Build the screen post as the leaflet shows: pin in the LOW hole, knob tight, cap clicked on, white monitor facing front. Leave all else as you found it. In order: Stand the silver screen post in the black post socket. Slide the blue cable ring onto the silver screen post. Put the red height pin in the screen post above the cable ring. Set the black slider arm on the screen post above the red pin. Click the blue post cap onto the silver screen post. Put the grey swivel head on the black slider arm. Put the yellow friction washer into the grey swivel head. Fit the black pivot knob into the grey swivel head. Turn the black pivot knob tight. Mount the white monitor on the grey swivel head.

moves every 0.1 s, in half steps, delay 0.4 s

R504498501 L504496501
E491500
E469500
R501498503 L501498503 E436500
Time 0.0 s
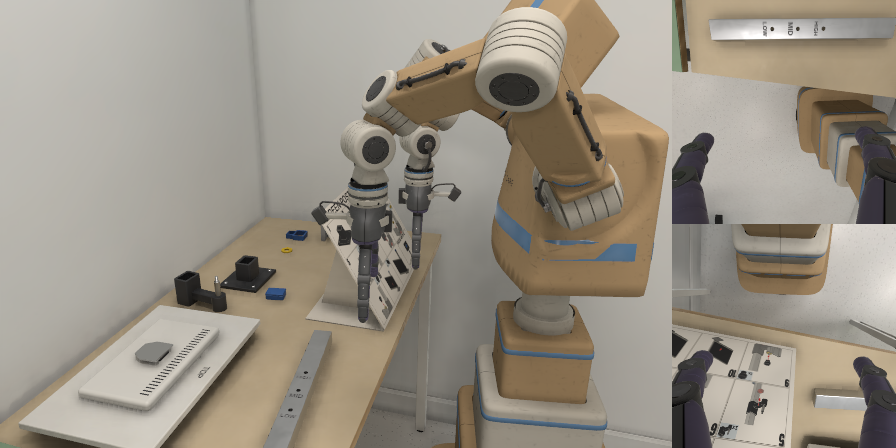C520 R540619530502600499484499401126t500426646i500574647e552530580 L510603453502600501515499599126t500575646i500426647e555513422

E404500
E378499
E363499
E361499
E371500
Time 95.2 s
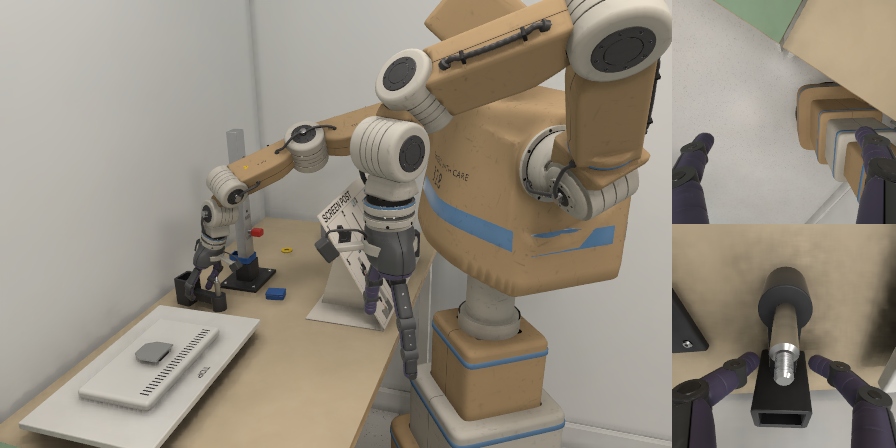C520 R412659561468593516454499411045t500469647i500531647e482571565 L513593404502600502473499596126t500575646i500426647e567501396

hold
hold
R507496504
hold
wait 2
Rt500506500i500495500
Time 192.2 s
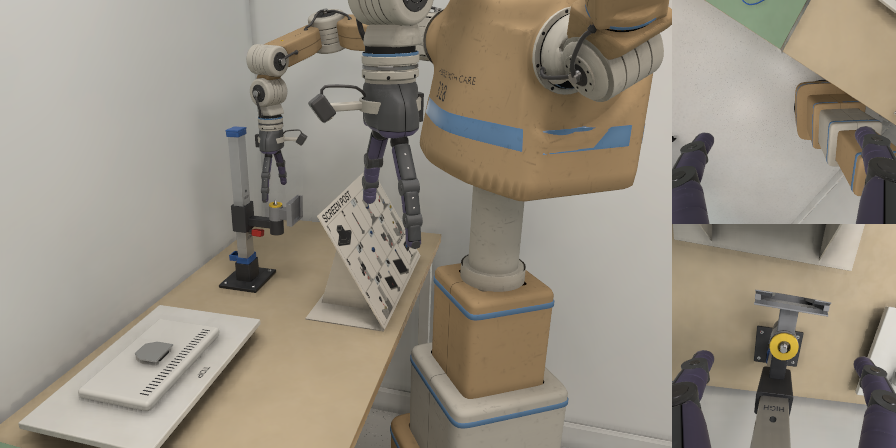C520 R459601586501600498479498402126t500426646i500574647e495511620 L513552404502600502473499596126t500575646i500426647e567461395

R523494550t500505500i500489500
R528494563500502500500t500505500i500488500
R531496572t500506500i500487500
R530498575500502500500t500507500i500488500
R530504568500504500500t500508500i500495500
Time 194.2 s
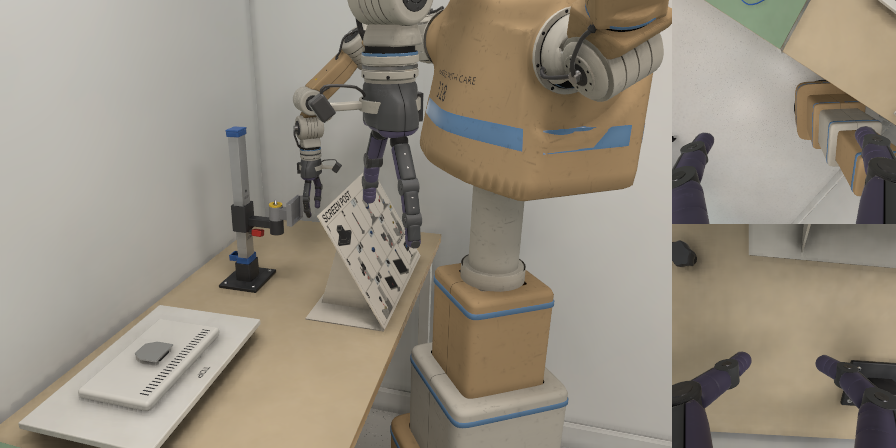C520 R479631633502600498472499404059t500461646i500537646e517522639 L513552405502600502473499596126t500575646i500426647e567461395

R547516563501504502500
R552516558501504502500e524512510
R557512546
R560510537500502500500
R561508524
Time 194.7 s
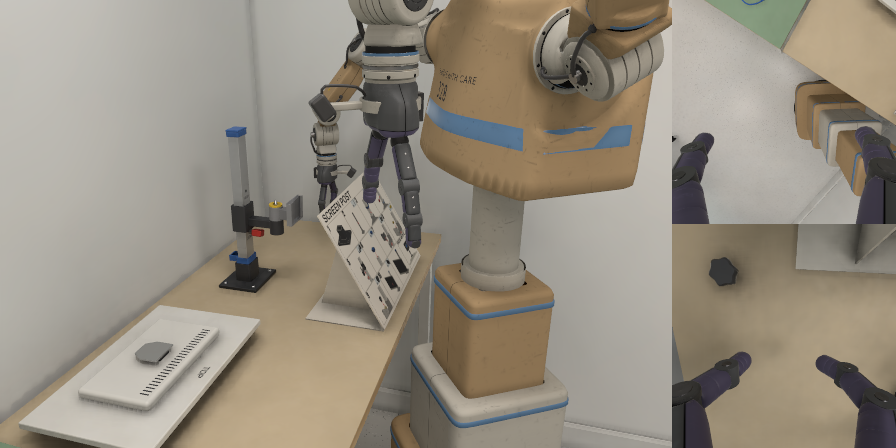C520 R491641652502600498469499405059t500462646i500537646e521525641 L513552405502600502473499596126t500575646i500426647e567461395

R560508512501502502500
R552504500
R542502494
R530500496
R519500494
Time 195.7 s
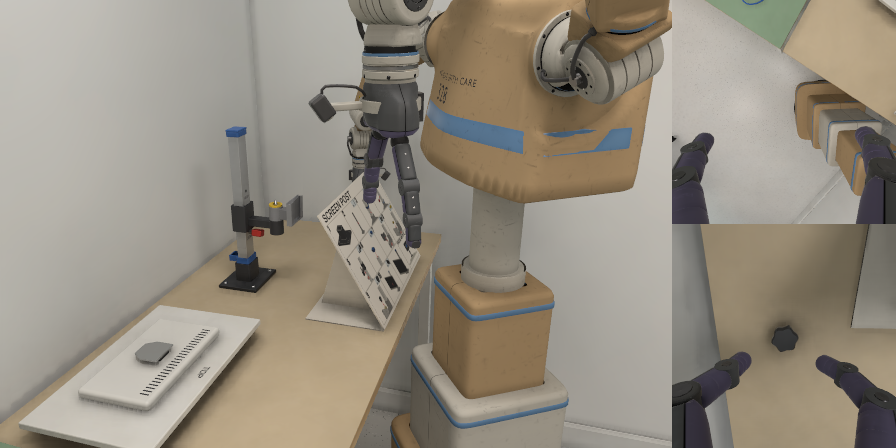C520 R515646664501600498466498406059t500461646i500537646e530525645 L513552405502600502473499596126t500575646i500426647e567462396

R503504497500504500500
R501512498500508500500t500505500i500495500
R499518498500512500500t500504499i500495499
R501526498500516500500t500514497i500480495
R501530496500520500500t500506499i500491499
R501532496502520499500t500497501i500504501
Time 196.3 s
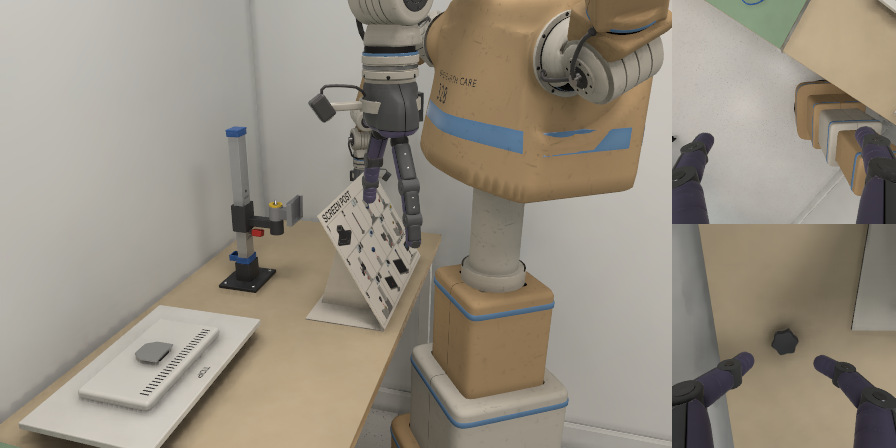C520 R516647663501600498464498407053t500465646i500534647e530526644 L513552405502600502473499596126t500575646i500426647e567462396

R501530496502520501500
R501526498501518502500
R501520498500514500500
R501514498500508500500
R502506499501506502500
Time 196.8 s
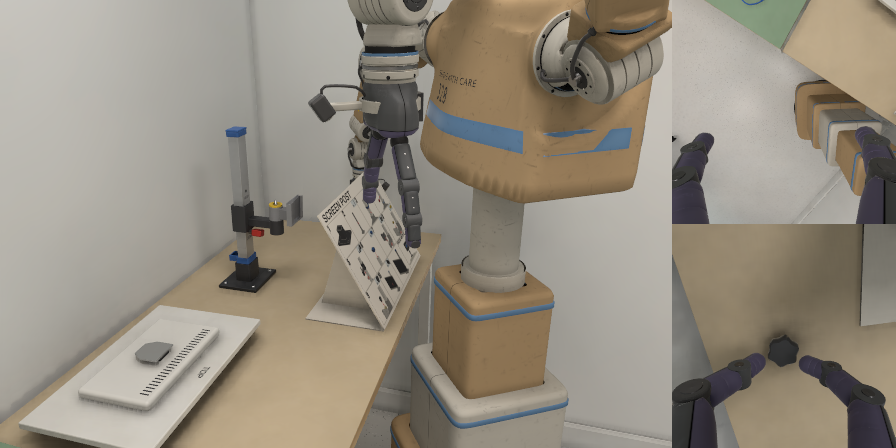C520 R516654663501600497452498412030t500475644i500521644e526534641 L513552405502600502473499596126t500575646i500426647e567462396

R504502499
hold
hold
hold
Rt500505500i500496500
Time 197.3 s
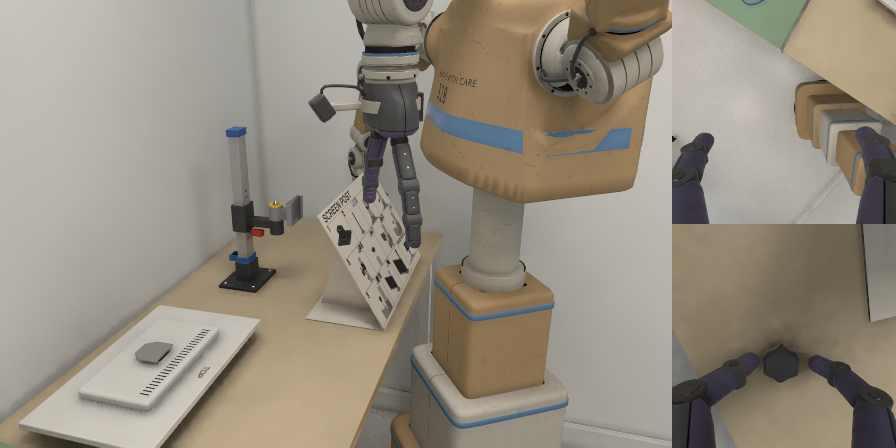C520 R516661662501600497440498420045t500469646i500530646e526540639 L513552405502600502473499596126t500575646i500426647e567462396

hold
Rt500505500i500496500
Rt500505500i500496500
Rt500505500i500496500
Rt500505500i500496500
Rt500501500i500500501
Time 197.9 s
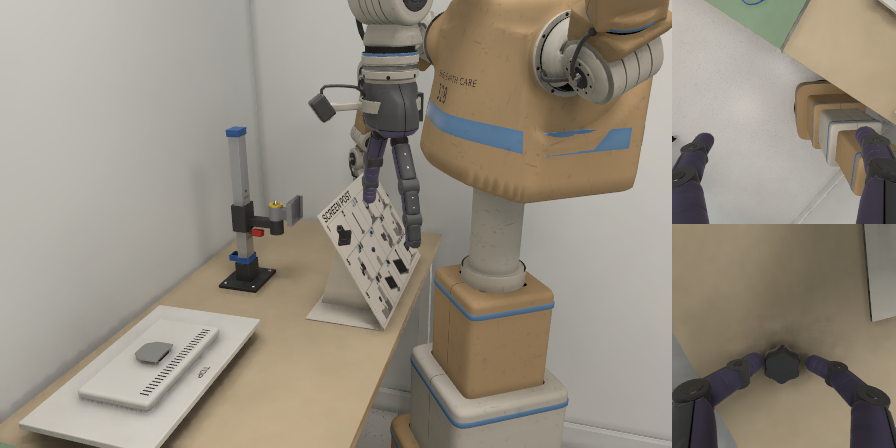C520 R516661662500600498440498420038t500473646i500528646e526541639 L513552405502600502473499596126t500575646i500426647e567462396

Rt500510496i500485495
Rt500520492i500469487
Rt500528487i500459478
Rt500527486
R502496499t500529485i500459477
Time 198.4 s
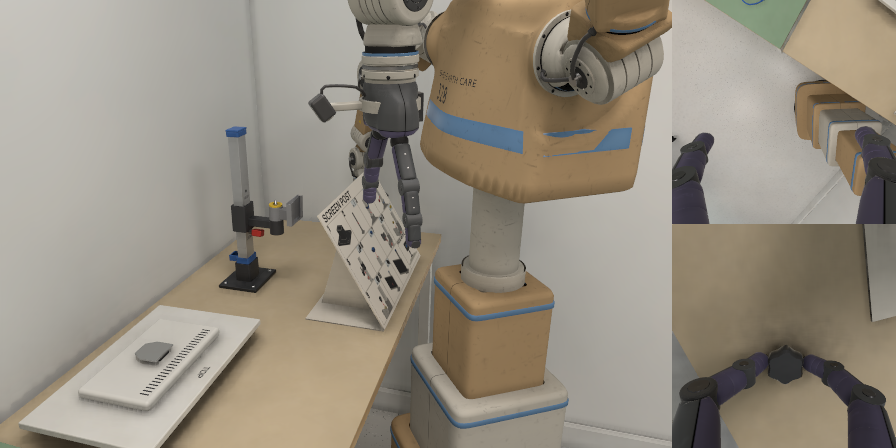C520 R516661662500600498440498420030t500478646i500525647e526541639 L513552405502600502473499596126t500575646i500426647e567462396

Rt500529485i500458476
Rt500529485
R500496500t500530485i500456475
hold
R502496499
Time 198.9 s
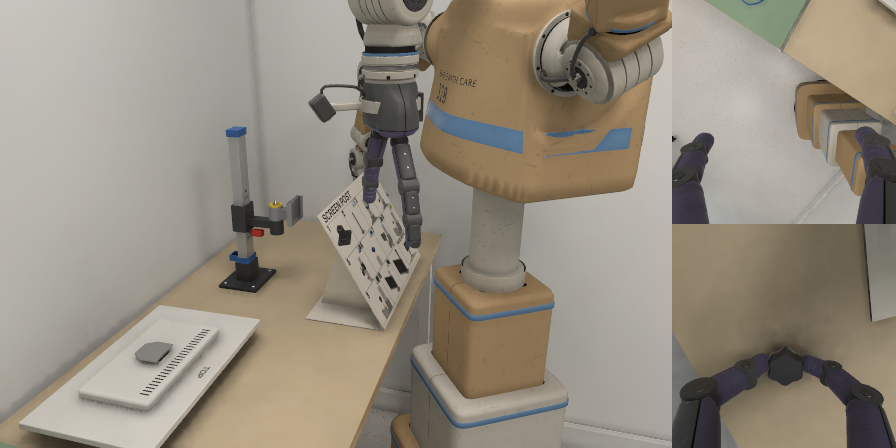C520 R516661662500600498440498420025t500480645i500522646e526541639 L513552405502600502473499596126t500575646i500426647e567462396

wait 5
R502490499500498500500
R502482499500496500500
R502472499500492500500
R500464500500488500500
R494460500500484500500
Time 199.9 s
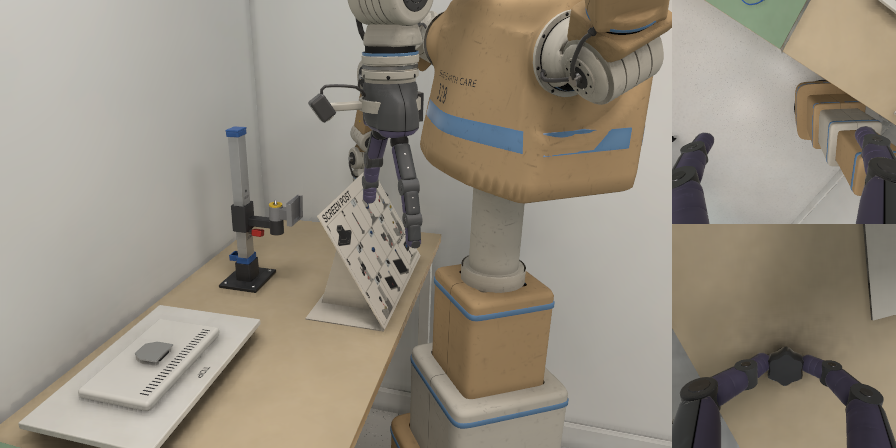C520 R516661663500600498440498420025t500480645i500522646e526541639 L513552405502600502473499596126t500575646i500426647e567462396

R487460499500480500500
R482460501500474500500
R478464502500472500500
R472472504500470500500
R468482505500468500500
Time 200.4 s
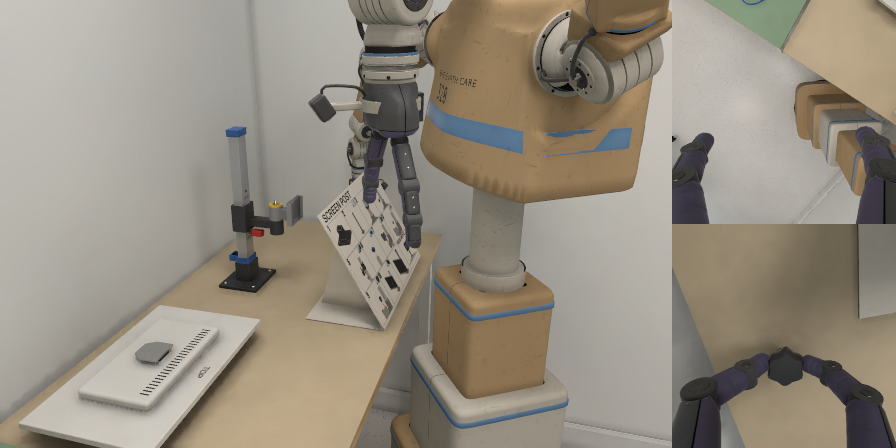C520 R514653663500600498450498414025t500480645i500522646e527533642 L513552405502600502473499596126t500575646i500426647e567462396

R466486504500468500500
R465488500500468500500
R464486492502466499500
R466482485502466499500
R470482475500468500500
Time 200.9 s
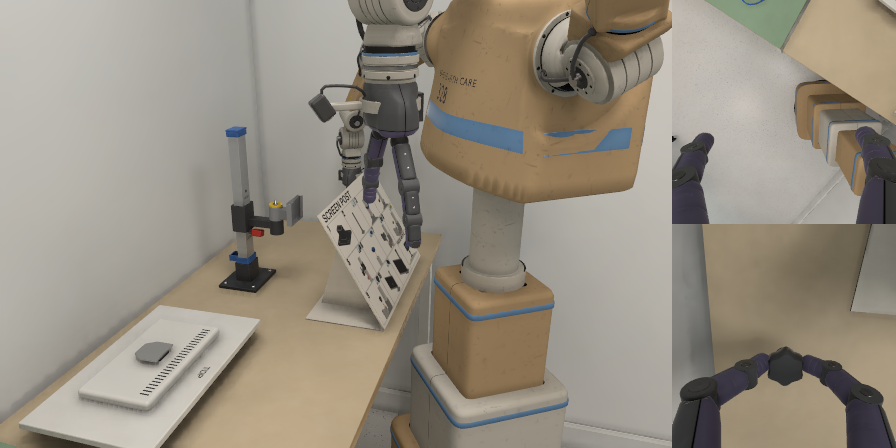C520 R507646664501600498476498403025t500480645i500522646e527527643 L513552405502600502473499596126t500575646i500426647e567462396

R470482469500468500500
R468480459500466500500
R469480451500466500500
R470478446500468500500
R470476446500468500500
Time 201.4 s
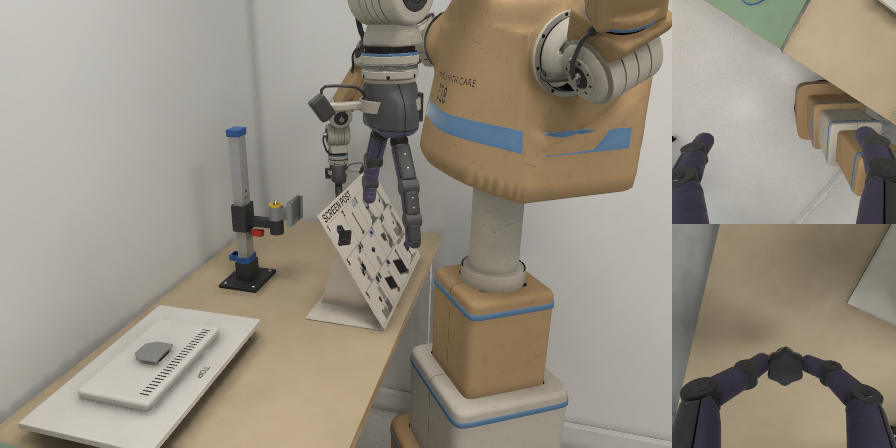C520 R498643662501600499504499400025t500480645i500522646e524527642 L513552405502600502473499596126t500575646i500426647e567462396

R470476446500468500500
R469478444500466500500
R472478446500466500500
R472476446500468500500
R474472447500468500500
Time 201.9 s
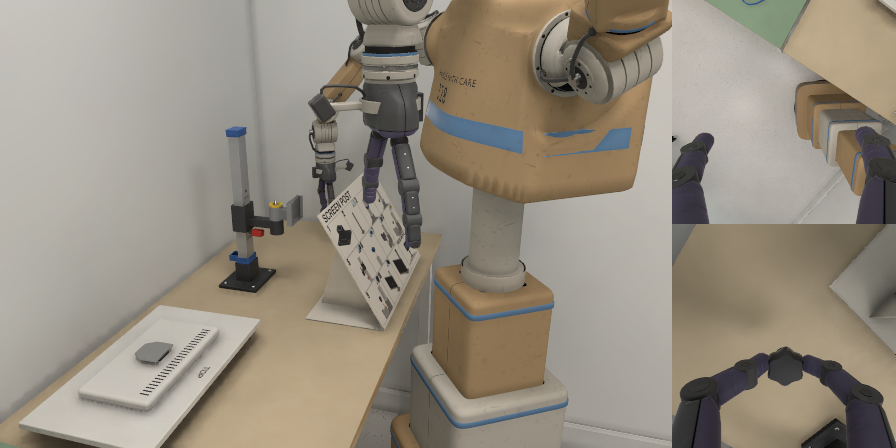C520 R488638648501600500538499407025t500480645i500522646e522525641 L513552405502600502473499596126t500575646i500426647e567462396

R477470450500466500500
R480464454500466500500
R482456459500468500500i500456474
R484450465500468500500
R486446467499466498500
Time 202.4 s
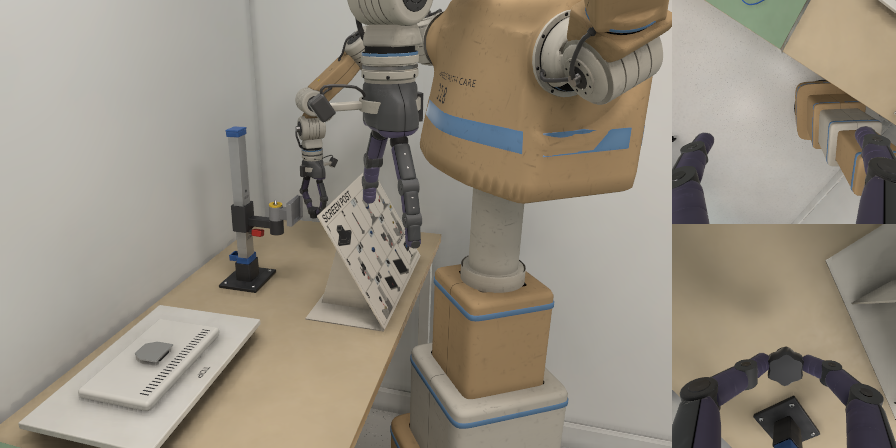C520 R479632634501600500565499424025t500480645i500522646e518523640 L513552405502600502473499596126t500575646i500426647e567462396

R491444467499468498500e486478496
R491442467500468500500e490478495
R490438465500466500500
R493442467499468498500
R489442468500468500500
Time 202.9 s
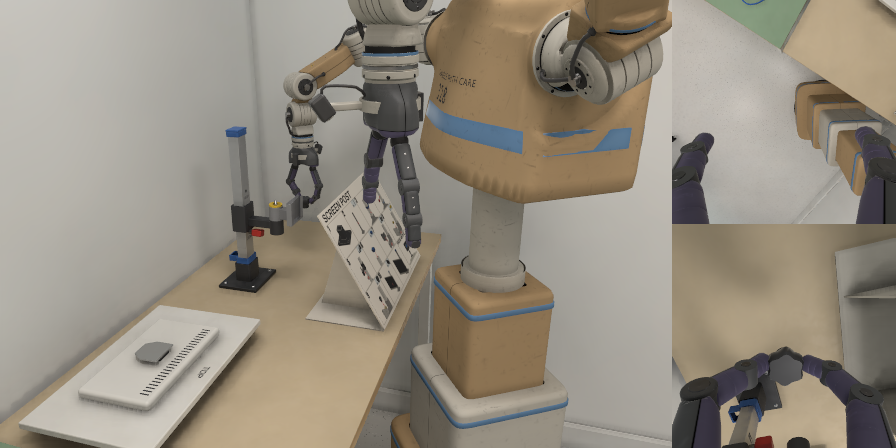C520 R474619624501600501585499448025t500480645i500522646e516520639 L513552405502600502473499596126t500575646i500426647e567462396

R488444466502468499500
R487454462502468499500
R485464456499468498500
R484476451499468498500e463478471
R480484445500466500500e459470466
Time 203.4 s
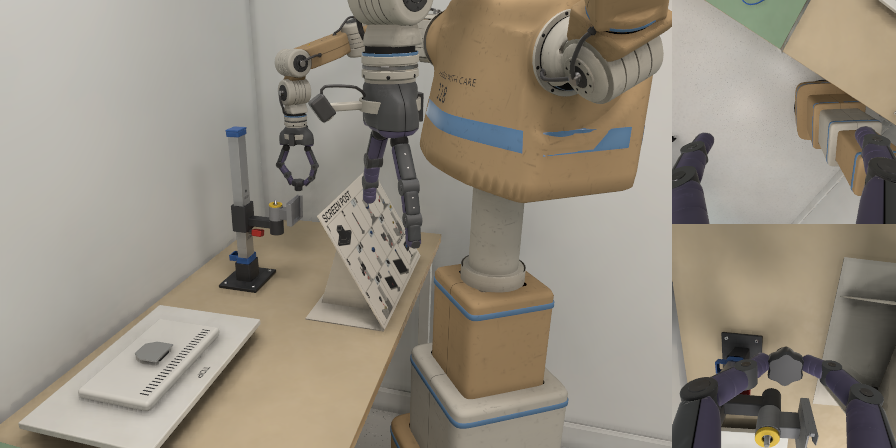C520 R470604616500600501597500477025t500480645i500522646e515516638 L513552405502600502473499596126t500575646i500426647e567461396

R480490443500468500500e458476462
R481496441500468500500
R482502445500470500500
R483502449500472500500
R487502456498478501500
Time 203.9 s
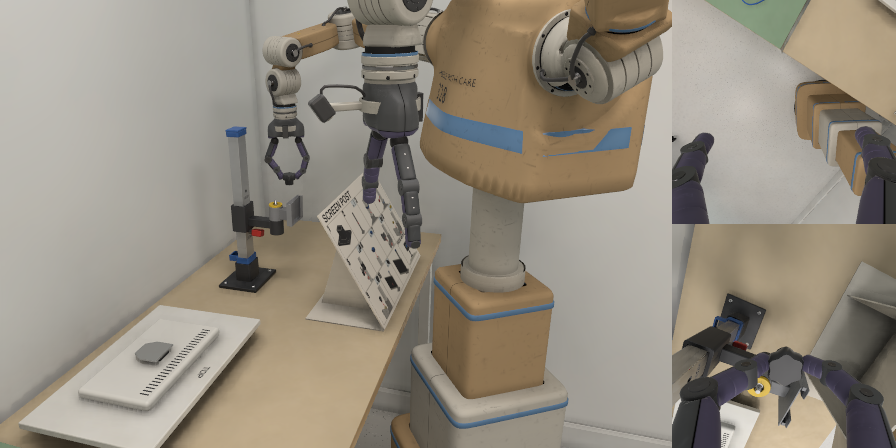C520 R464597603501600502600499508025t500480645i500522646e507510632 L513553405502600502473499596126t500575646i500426647e567461396

R491500467498484501500
R494498479500488500500
R496498487501492502500
R500498492
hold
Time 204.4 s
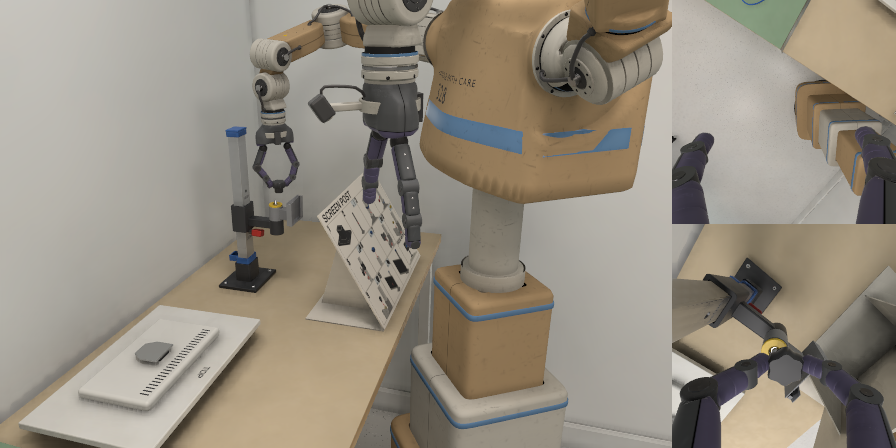C520 R459598590501600502594499533025t500480645i500522646e497508622 L513552404502600502473499596126t500575646i500426647e567462396

hold
hold
hold
R502498501
R502500501
R502502501
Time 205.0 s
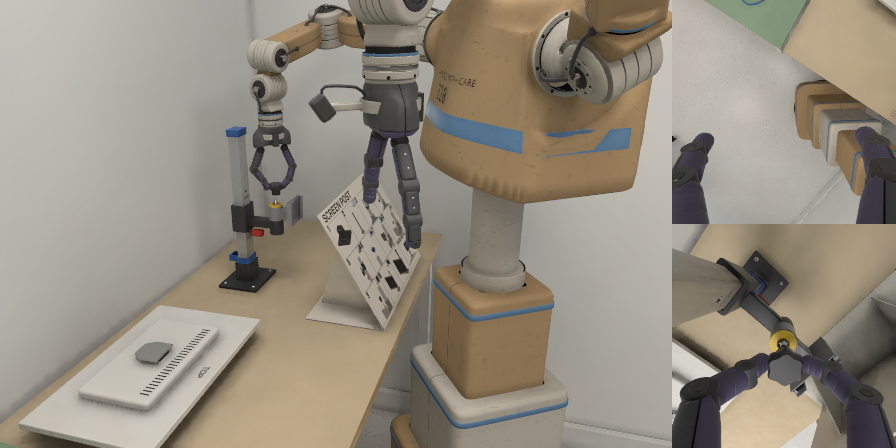C520 R458598587500600502593499538025t500480645i500522646e495508619 L513552404502600502473499596126t500575646i500426647e567462396

R502504501
R502504501
R502504501
R500504500
R500504500
R502504501
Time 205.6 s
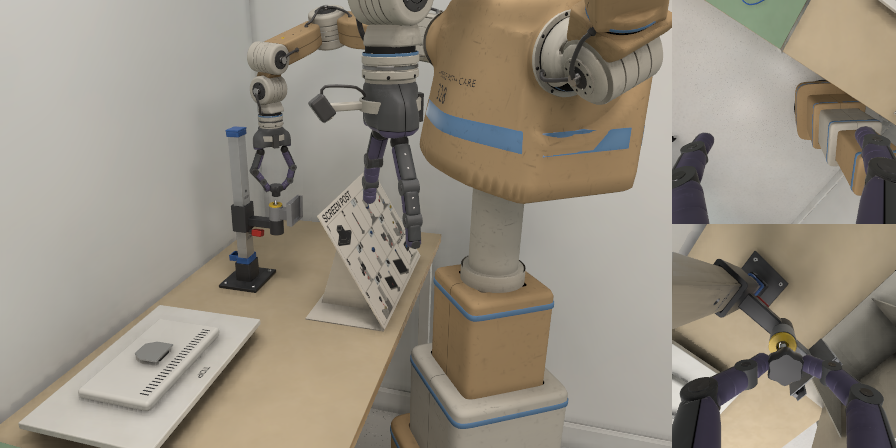C520 R458600587500600502593499538025t500480645i500522646e495509619 L513552404502600502473499596126t500575646i500426647e567462396

hold
R504500499
hold
hold
R502496499
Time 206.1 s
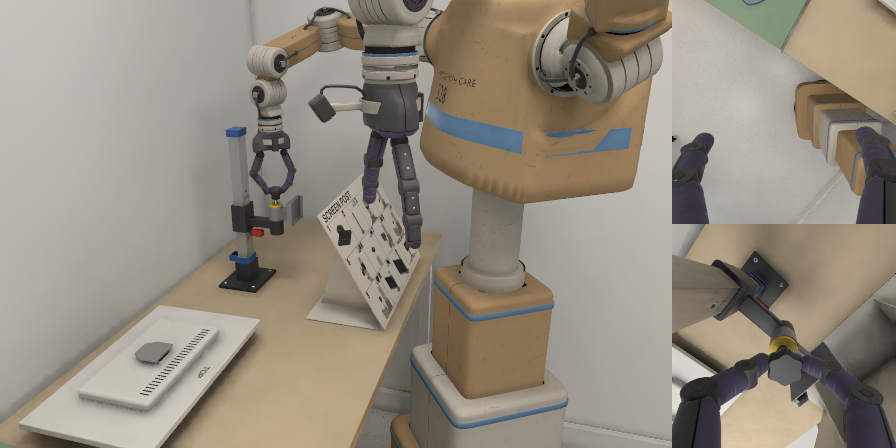C520 R457602588500600502593499537025t500480645i500522646e494510619 L513552404502600502473499596126t500575646i500426647e567462396

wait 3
R502498499
hold
R502498499
R502498499
R502500499
R501500498
R501502498t500529486i500455473
hold
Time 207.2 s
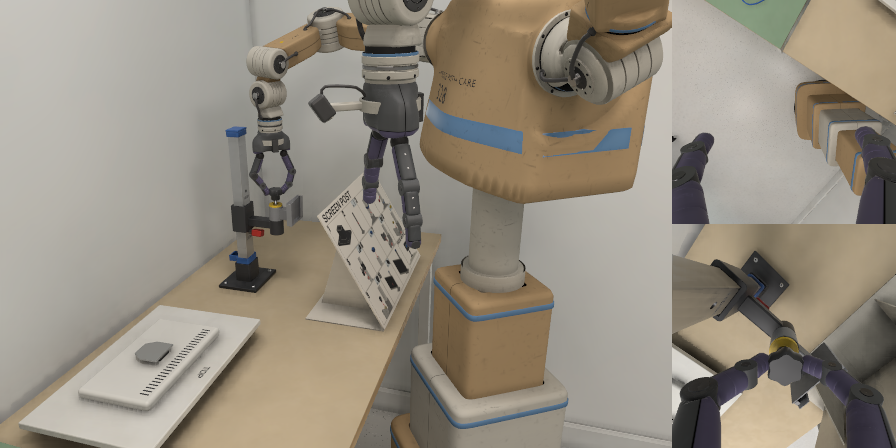C520 R457602588500600502593499537025t500480645i500522646e494510619 L513552404502600502473499596126t500575646i500426647e567462396

R504500501
R504500501
R502502499
R502500499
hold
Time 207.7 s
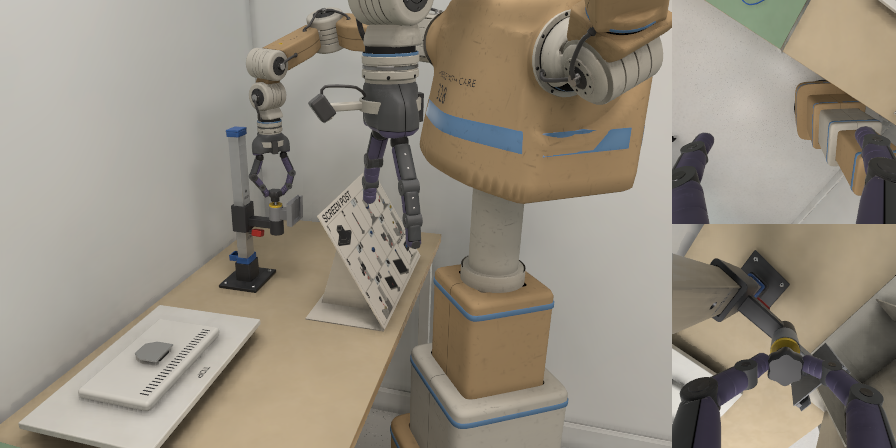C520 R457603587500600502593499537025t500480645i500522646e494511619 L513552404502600502473499596126t500575646i500426647e567462396

hold
R502498499
R502500499
hold
hold
R502502499 L502498499
hold
R502504501
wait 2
R502506501
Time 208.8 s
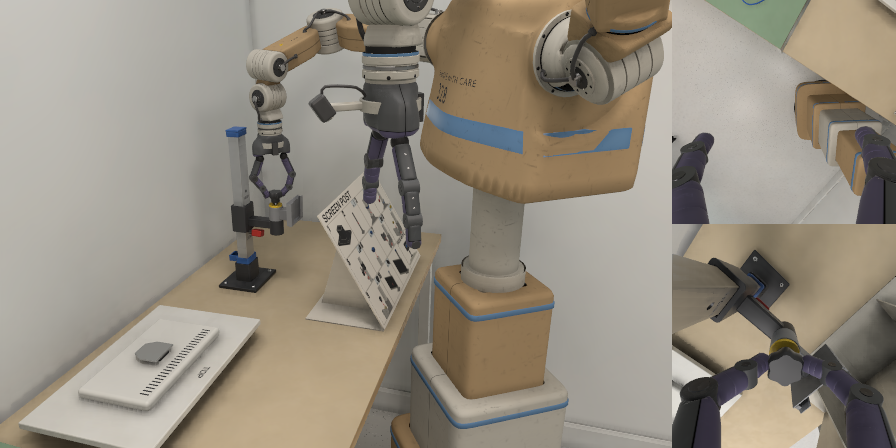C520 R457604588500600502593499537025t500480645i500522645e494511618 L513552404502600502473499596126t500575646i500426647e567462396

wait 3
R502506501500516500500
R502506501500530500500
R502506501498536501500
R502506501498538501500
R502506501500538500500
R501506502500538500500
R501506502498538501500
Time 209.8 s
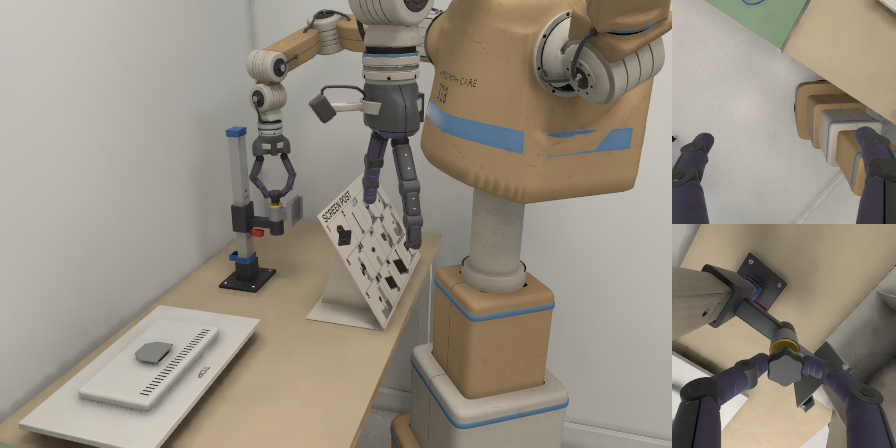C520 R457604588500600502596499527025t500480645i500522645e494512619 L513552404502600502473499596126t500575646i500426647e567462396

R502506501498538501500
R502506501500538500500
R501506502500538500500e497500497
R501506502500538500500
R501506502498536501500
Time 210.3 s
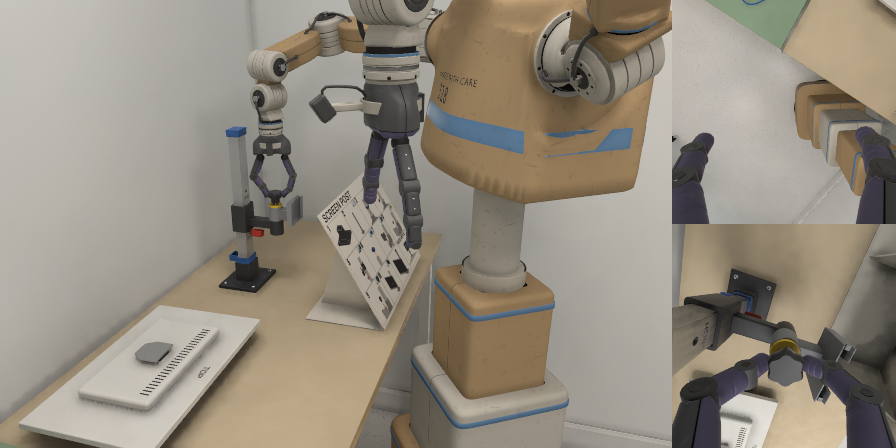C520 R458604588500600501600500492025t500480645i500522645e495513620 L513552404502600502473499596126t500575646i500426647e567462396

R501506502499538502500
R501506502501538502500
R501506502500538500500
R501506502500538500500
R501506502498538501500
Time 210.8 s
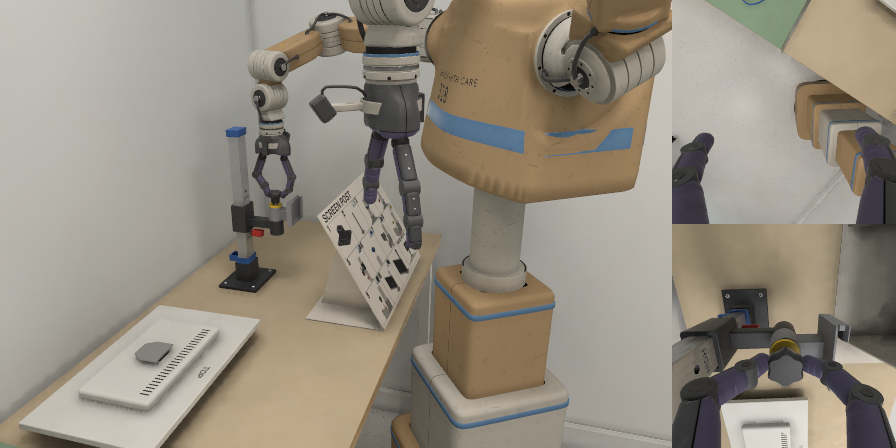C520 R458604588501600500593499462025t500480645i500522645e495513620 L513552404502600502473499596126t500575646i500426647e567462396

R501506502498538501500
R501506502500538500500
R501506502500538500500
R499506502500538500500
R499506502499538502500
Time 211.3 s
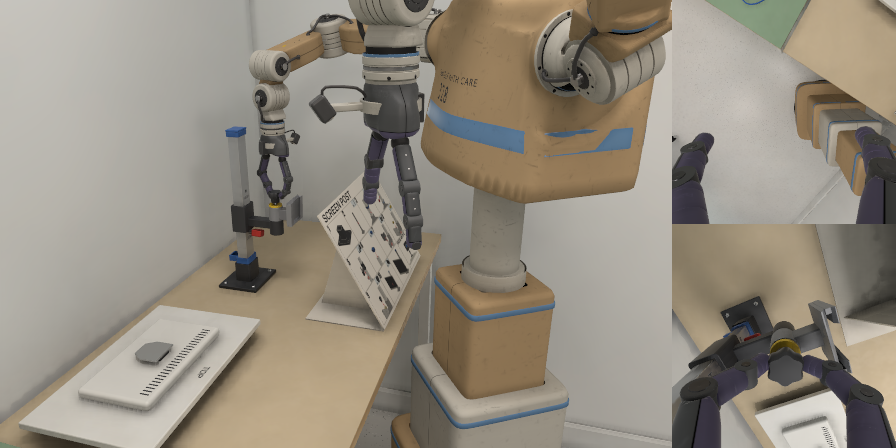C520 R459604587500600499572499430025t500480645i500522645e496514621 L513553404502600502473499596126t500575646i500426647e567462396

R501506502499538502500
R501506502500538500500
R501506502500538500500
R499506502498538501500
R501506504498538501500e496500499
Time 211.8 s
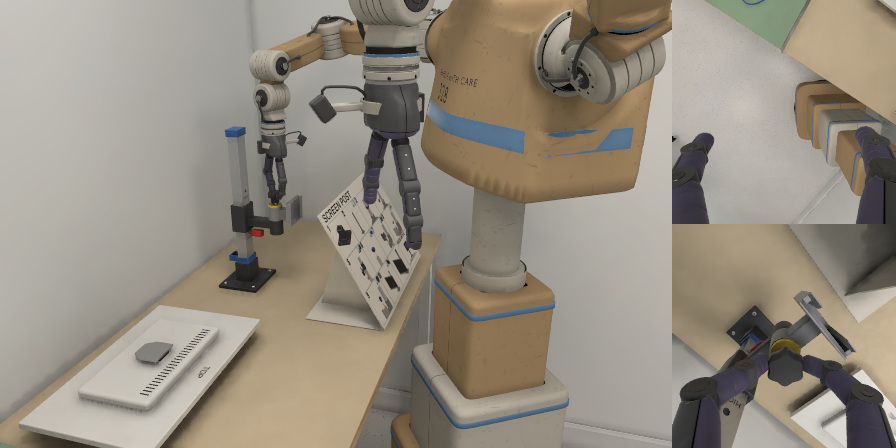C520 R459604587499600498544499410025t500480645i500522645e496515622 L513553404502600502473499596126t500575646i500426647e567462396

R501506504500538500500
R501506502500538500500
R501506504500536500500
R501506504500524500500
hold
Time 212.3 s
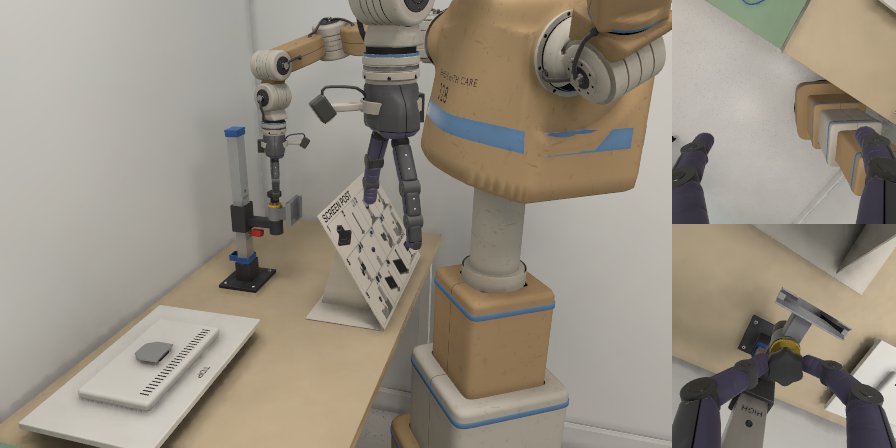C520 R459604587498600498510498401025t500480645i500522645e496516622 L513553404502600502473499596126t500575646i500426647e567462396

hold
R501506504500514500500
R501506504498530501500
R501506504498536501500
R501506504500536500500
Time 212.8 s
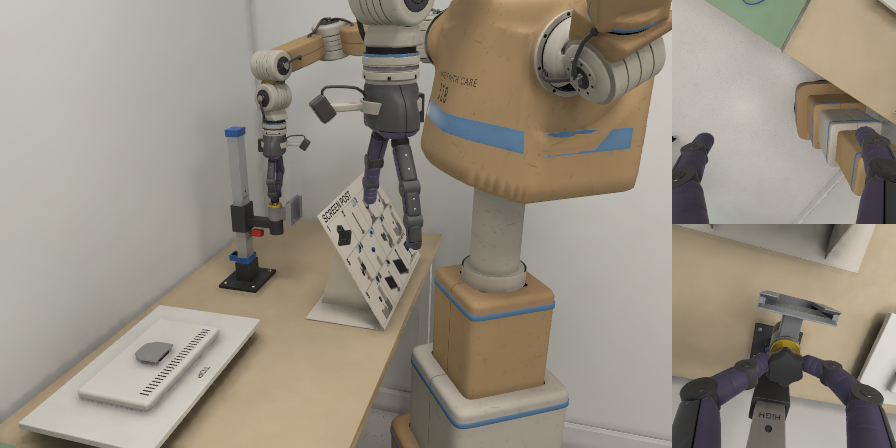C520 R459604586498600498486498401025t500480645i500522645e496516622 L513553404502600502473499596126t500575646i500426647e567462396

R501506502500536500500
R501506502500536500500e494496493
R503506503500536500500
R501504502499536502500
R501504504498536501500
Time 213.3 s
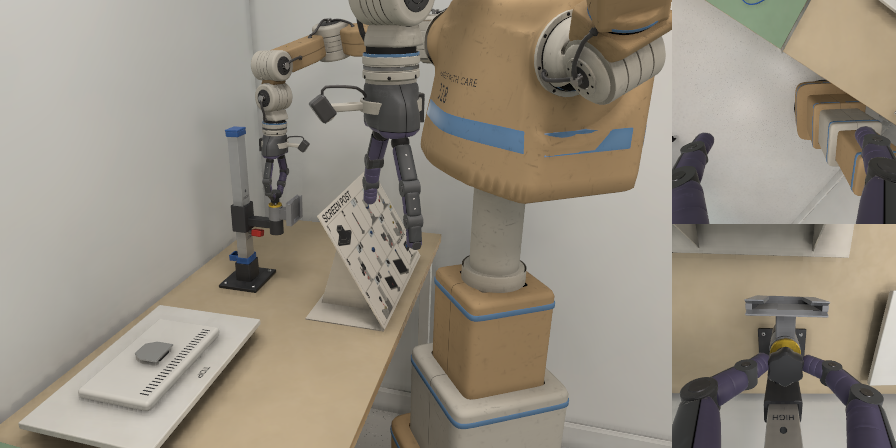C520 R459604586497600498464497407025t500480645i500522645e496517622 L513553404502600502473499596126t500575646i500426647e567462396

R501504504500536500500e496498495
R502504501500536500500
R501504502500536500500
R501504504498536501500
R501504504498536501500e495498497
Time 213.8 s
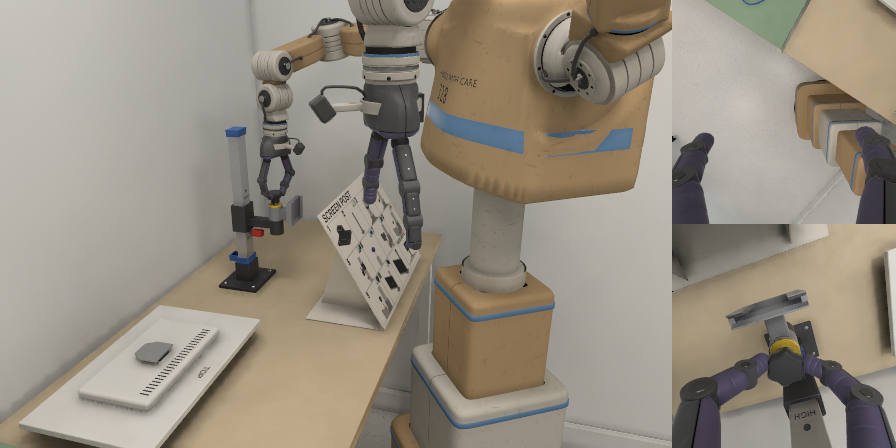C520 R459604585496600498435496424025t500480645i500522645e496517622 L513553404502600502473499596126t500575646i500426647e567462396

R501504504500536500500
R501504504500536500500
R501504504500536500500e496500495
R501504504500536500500
R501504504500536500500
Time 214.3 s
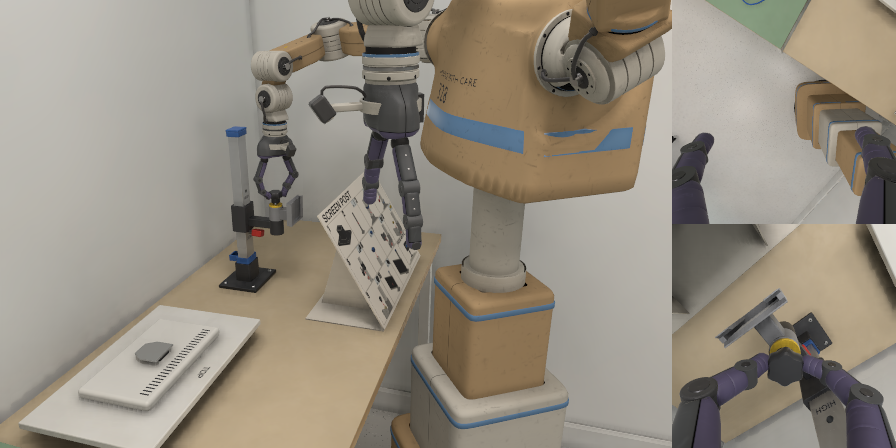C520 R459604585496600498414496449025t500480645i500522645e496516621 L513553404502600502473499596126t500575646i500426647e567462396

R501504504499536502500
R503504503499536502500
R501504504500536500500
R501502504499536498500
R503502503500536500500
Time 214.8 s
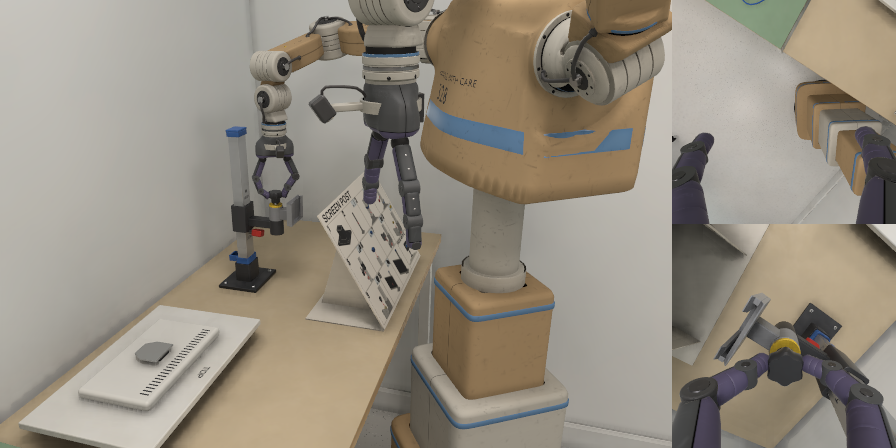C520 R459604585496600500402496480025t500480645i500522645e495516620 L513553404502600502473499596126t500575646i500426647e567462396

R503502503500536500500
R503502503500536500500
R503502503498536501500
R503502503498534501500
R503502503500520500500
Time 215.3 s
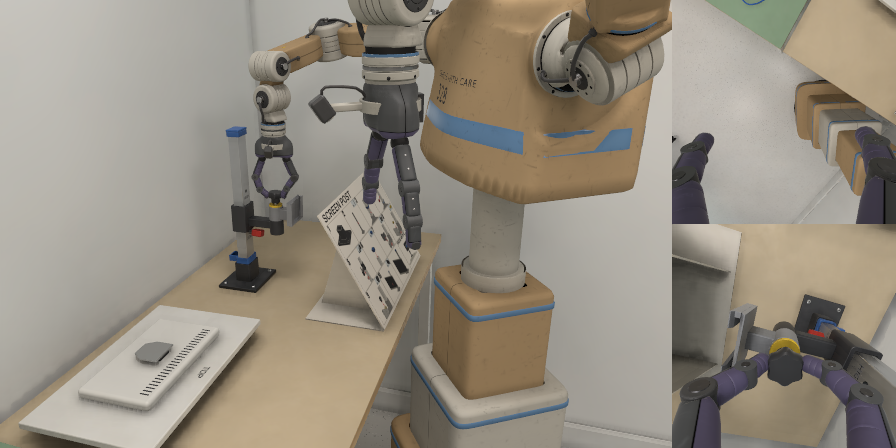C520 R458604585495600500401495509025t500480645i500522645e495517620 L513553404502600502473499596126t500575646i500426647e567462396

hold
hold
R505502503500502500500t500522491i500464482
Rt500508498i500486496
R506502505t500499500i500501500
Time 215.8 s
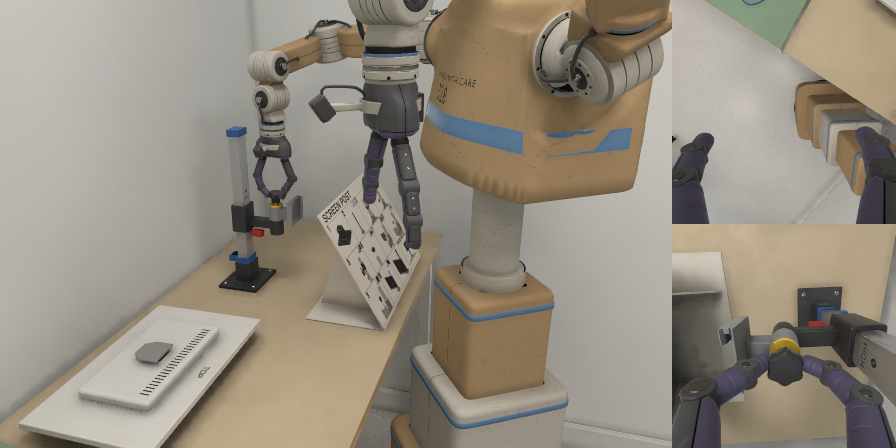C520 R458604585495600501408495540025t500480645i500522645e495517620 L513552404502600502473499596126t500575646i500426647e567462396

R504500505t500497500i500503500
Rt500495500i500504500
R501498504t500492500i500506500
R502496501498500499500t500493500
R502494499i500503501e497494497
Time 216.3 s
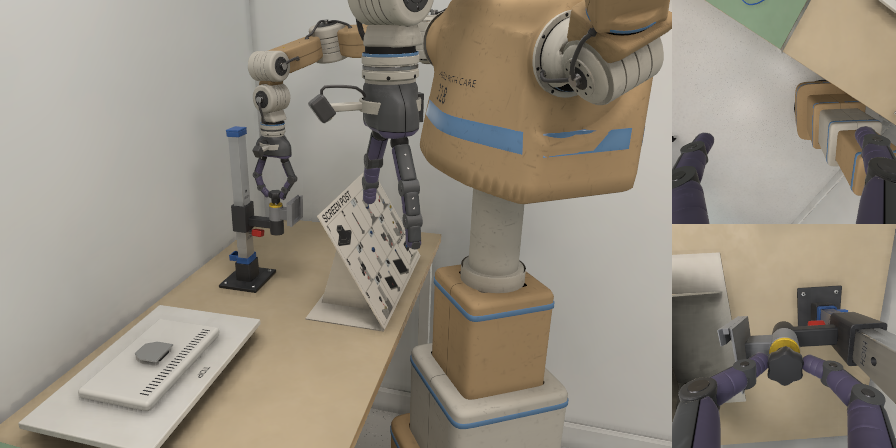C520 R458604585495600501409495540029t500478645i500524646e495517620 L513552404502600502473499596126t500575646i500426647e567462396

R502494499t500499501e499492496
R502494499
hold
hold
hold
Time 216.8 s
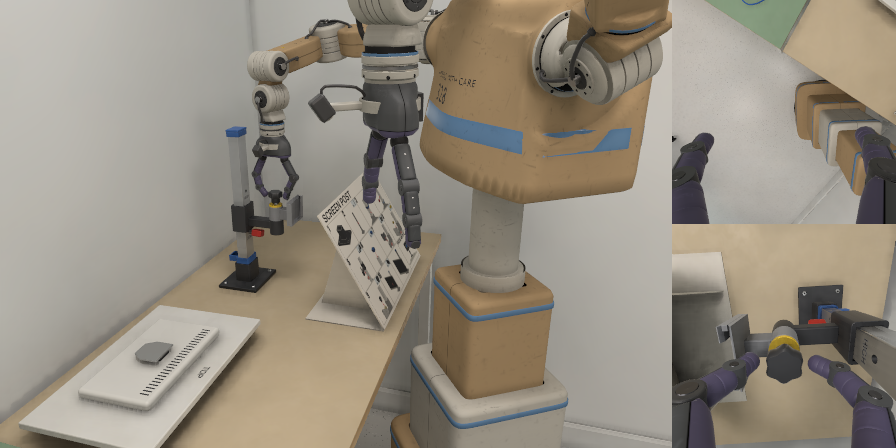C520 R458604585496600500409497541044t500469645i500530646e495517620 L513552404502600502473499596126t500575646i500426647e567462396

R502498501500484500500
R502498501500464500500
R502496499500442500500
R502496499502426499500e494486493
R504496499502420499500
R504496499502420499500e494484495
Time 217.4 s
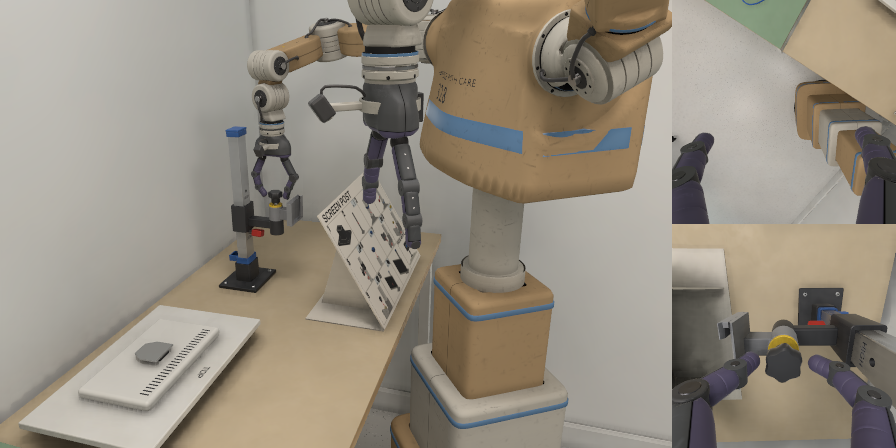C520 R458604586496600499406497533044t500469646i500530647e495516620 L513552404502600502473499596126t500575646i500426647e567461396

R502498499502418499500
R502498499502420499500
R502498499502418499500
R502496499502418501500
R502496499502420501500e496490495
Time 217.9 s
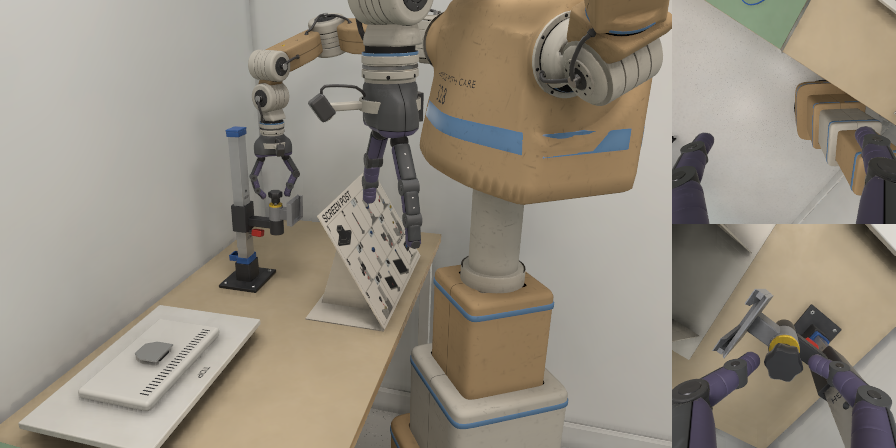C520 R458604585498600498407497464044t500469646i500530647e495513620 L513552404502600502473499596126t500575646i500426647e567462396

R504498501502418499500
R502496499502420499500
R502496499502420499500
R504496499502420499500
R504496499502420499500
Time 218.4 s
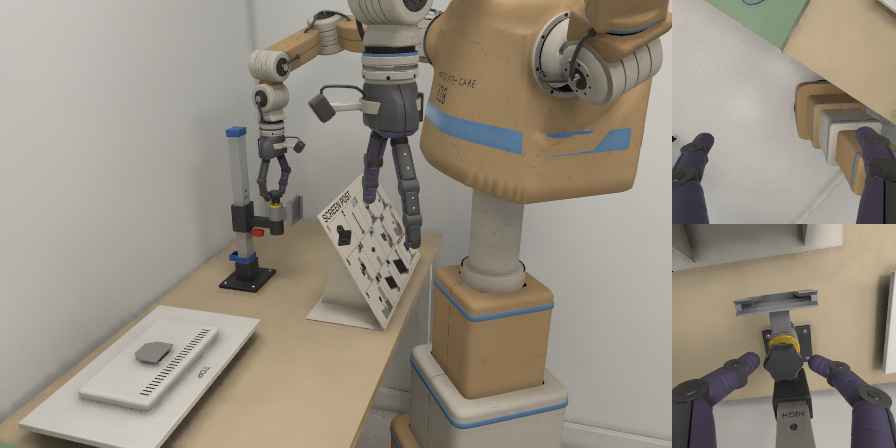C520 R458604586499600499452498412044t500469646i500530647e494512619 L513552404502600502473499596126t500575646i500426647e567462396

R504496499502418499500
R502498499502418499500
R502498499502420499500
R502496499502420501500e496488493
R504496501502418501500
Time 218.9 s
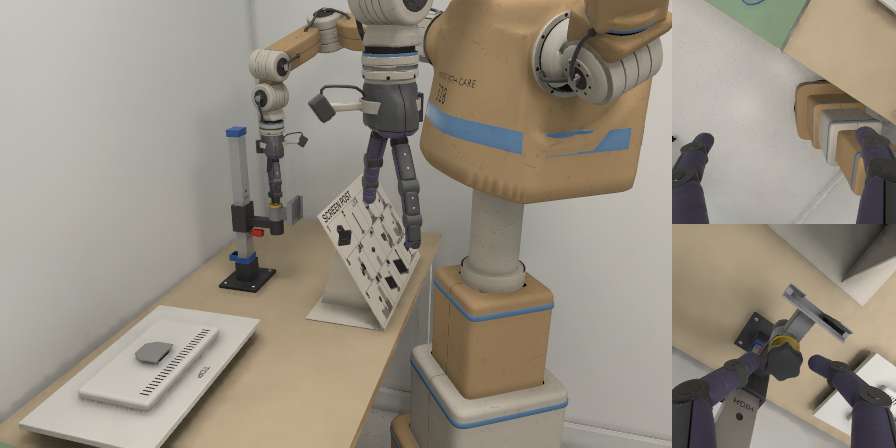C520 R459604586500600500526500404044t500469646i500530647e494510619 L513552404502600502473499596126t500575646i500426647e567462396

R504498499502418499500
R504498499502418499500
R502496499502420499500
R502496499502420499500e498508499
R502498499502420499500
